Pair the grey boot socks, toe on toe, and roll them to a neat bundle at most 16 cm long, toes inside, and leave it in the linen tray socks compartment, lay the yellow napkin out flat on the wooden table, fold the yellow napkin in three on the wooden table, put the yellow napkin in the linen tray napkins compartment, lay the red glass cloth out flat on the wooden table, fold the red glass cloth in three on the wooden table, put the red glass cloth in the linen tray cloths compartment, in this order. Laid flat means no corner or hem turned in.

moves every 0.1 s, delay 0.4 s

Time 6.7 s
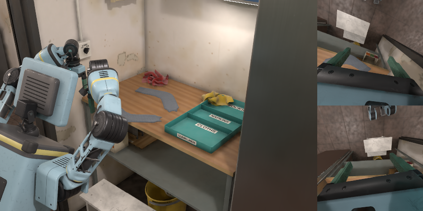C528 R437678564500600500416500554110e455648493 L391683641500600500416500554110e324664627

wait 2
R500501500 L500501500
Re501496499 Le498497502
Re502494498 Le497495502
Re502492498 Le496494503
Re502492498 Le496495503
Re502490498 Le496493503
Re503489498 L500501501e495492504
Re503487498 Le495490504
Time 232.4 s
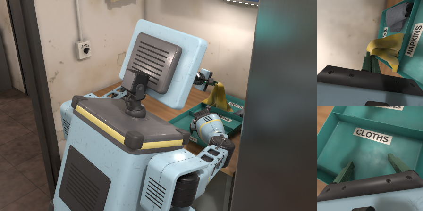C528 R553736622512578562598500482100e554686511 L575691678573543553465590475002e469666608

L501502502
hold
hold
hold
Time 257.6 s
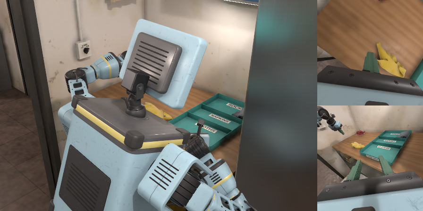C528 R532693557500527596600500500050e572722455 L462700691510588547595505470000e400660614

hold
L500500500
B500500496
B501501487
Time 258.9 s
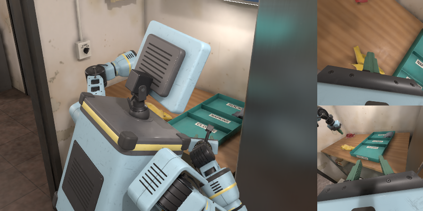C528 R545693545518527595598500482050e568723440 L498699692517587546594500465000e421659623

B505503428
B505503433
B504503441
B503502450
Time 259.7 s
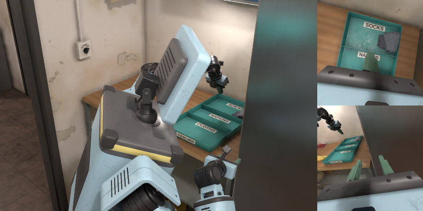C528 R566693509555527579582500443050e543723404 L584699663534588535571500430000e487659632

hold
hold
hold
hold
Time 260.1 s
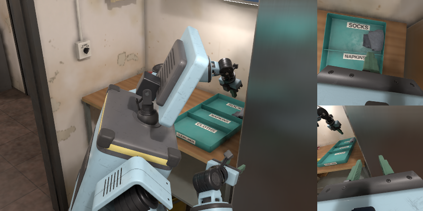C528 R568693502561527575578500437050e536723398 L597699654536588532566501425000e500659630

hold
hold
L506503500
L513507501501500499500
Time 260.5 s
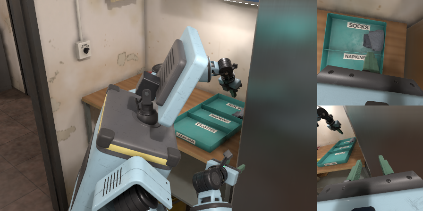C528 R568693502561527575578500437050e536723398 L597699654536587532566500425000e500659630

L520512501502499498500
L524516502502499497500
L527521503502499497500
L528524504503499497500
L528528504503499497500
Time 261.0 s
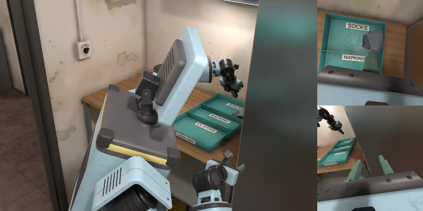C528 R568693502561527575578500437050e536723398 L599700655537587533566500425000e503659629

L526529506503499497500
L522529506
L517526505
L512521504
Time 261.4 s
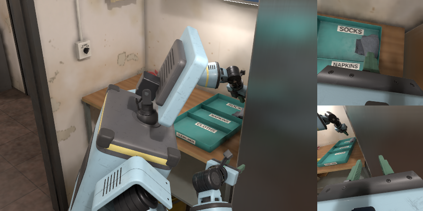C528 R568693502561527575578500437050e536723398 L611709656539585536567500426000e513661625

L508515503
L503510502
L500507501
L498508502
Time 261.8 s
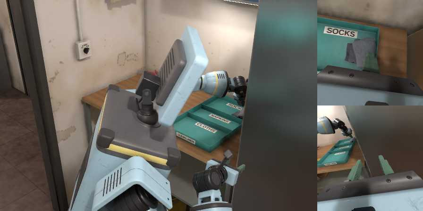C528 R568693502561527575578500437050e536723398 L620722658541583538568500427000e523667618

L496509503
L493506506
L490503509
L489501510
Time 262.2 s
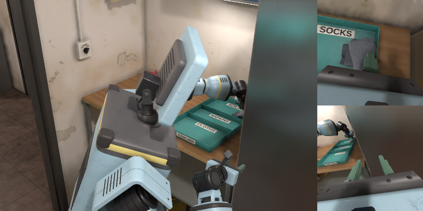C528 R568693502561527575578500437050e536723398 L622726659541583539568500427000e527670616

L488501511
L489501510
L488501510
L488500509
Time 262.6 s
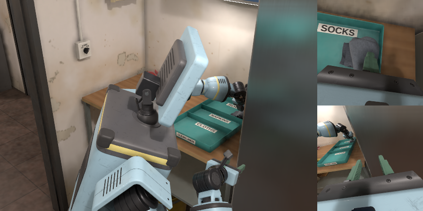C528 R568693502561527575578500437050e536723398 L619729662541582539568500427000e524670618

L488500511
L488500510
L488501510
L490500510
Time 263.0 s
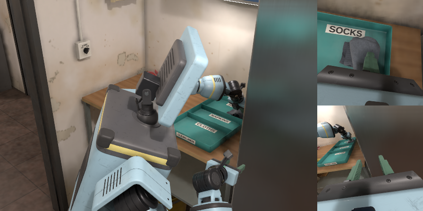C528 R568693502561527575578500437050e536723398 L615729666541582539568500427000e520670621

L491501509
L493501506
L495500505
hold
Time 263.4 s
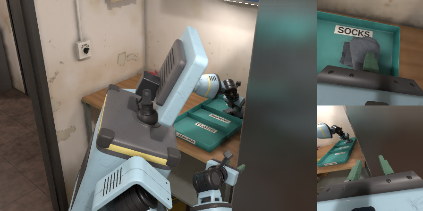C528 R568693502561527575578500437050e536723398 L609729670541582539568500427000e515670624

L499500501
hold
hold
L500497500501499501514
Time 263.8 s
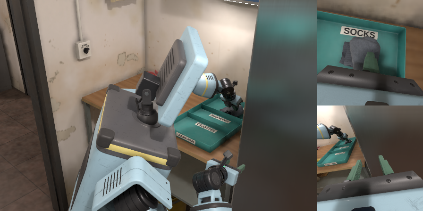C528 R568693502561527575578500437050e536723398 L606730673541582539568500427000e512670625

L500493499501498502513
L500490498502498504500e507491497
L500488498503498506514
L501488497504497508500
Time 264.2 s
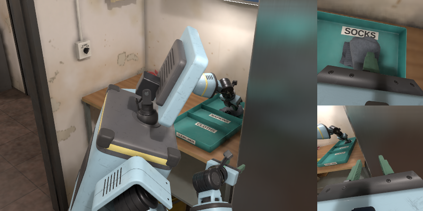C528 R568693502561527575578500437050e536723398 L605729674541582539568501427000e512670625

L501491497505497510521
L503494497505498509500
L503499497504499508513
L503503497503499507500
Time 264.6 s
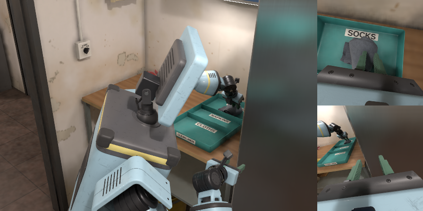C528 R568693502561527575578500437050e536723398 L605725673534584543570508429027e514667624

L503504497502499506506
L503504497502499504500
L503503498502500503500
L501504499
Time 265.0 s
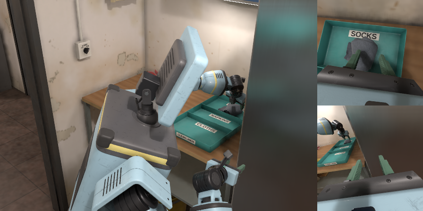C528 R568693502561527575578500437050e536723398 L607723672522584549570522432054e522666619

L499506500
L498509501
L499512501
L499513501
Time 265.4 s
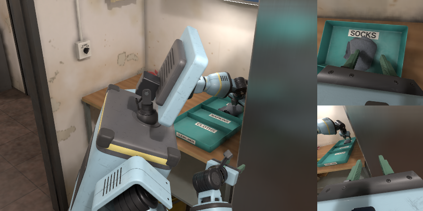C528 R568693502561527575578500437050e536723398 L608725671516584552569528433060e527667615

L499511501
L498509502
L499507501
L499504500
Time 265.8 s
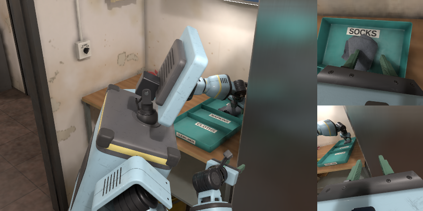C528 R568693502561527575578500437050e536723398 L607729671516584552569528433060e527669615

hold
hold
L500501501500500500496
hold
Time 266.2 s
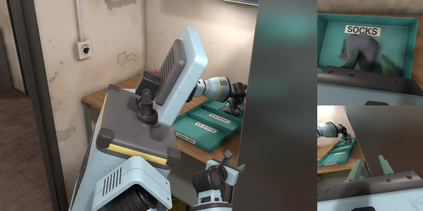C528 R568693502561527575578500437050e536723398 L607732671516584552569528433060e528671615

L500501500499500500492
L499500500
L499500501500500500490
L499500502
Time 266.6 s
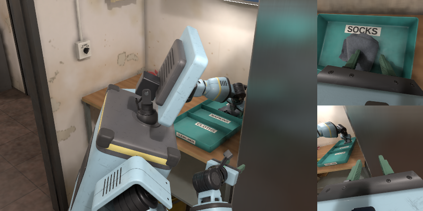C528 R568693502561527575578500437050e536723398 L607733671516584552569528433056e527671615

L499501502500500500490
L498501502
hold
hold
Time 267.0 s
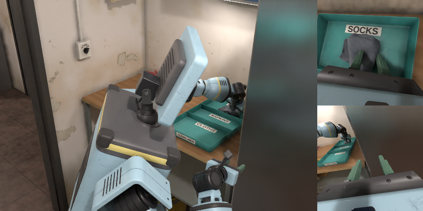C528 R568693502561527575578500437050e536723398 L606733672516584551569528433039e527671615

hold
L500500501500500500497
L499500501
hold
hold
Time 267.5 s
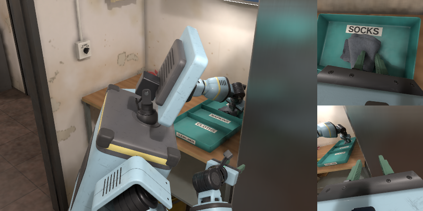C528 R568693502561527575578500437050e536723398 L606733672516584552569528433029e527671616

hold
hold
L500501501499500500497
L500501501499500500490
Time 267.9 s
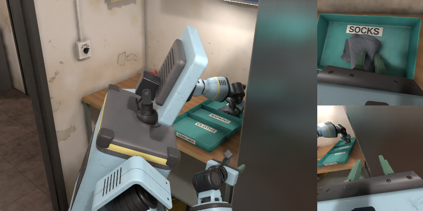C528 R568693502561527575578500437050e536723398 L605732672516584552569528433026e526671616

L500501501
L499502501500500499494
L499502501499500499500
L499502501499500499496
L499502501
